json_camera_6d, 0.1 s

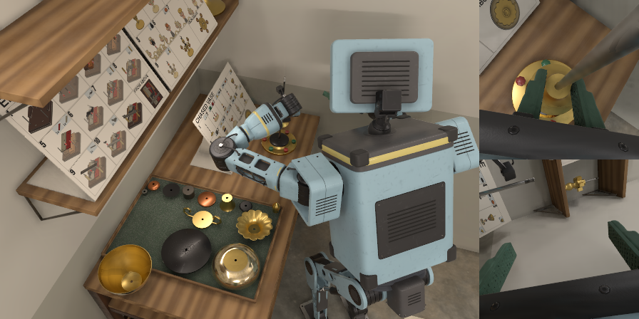R 365 -296 1526, -87 -49 0, 30 -54 -79, 110. L 178 -189 1667, -5 7 100, 99 -8 6, 30. Base. Camera 1274, -1 -67 -74
{"right": {"position": [0.365, -0.296, 1.526], "rotation": [-0.390, 0.684, -0.617, 0.302, -0.538, -0.787], "gripper": 0.110}, "left": {"position": [0.178, -0.189, 1.667], "rotation": [-0.087, -0.994, 0.061, 0.995, -0.084, 0.057], "gripper": 0.030}, "base": [0.000, 0.000, 0.000]}

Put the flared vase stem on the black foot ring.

{"right": {"position": [0.365, -0.295, 1.526], "rotation": [-0.390, 0.684, -0.617, 0.302, -0.538, -0.787], "gripper": 0.110}, "left": {"position": [0.178, -0.176, 1.681], "rotation": [-0.100, -0.993, 0.060, 0.993, -0.096, 0.069], "gripper": 0.000}, "base": [0.000, 0.000, 0.000]}
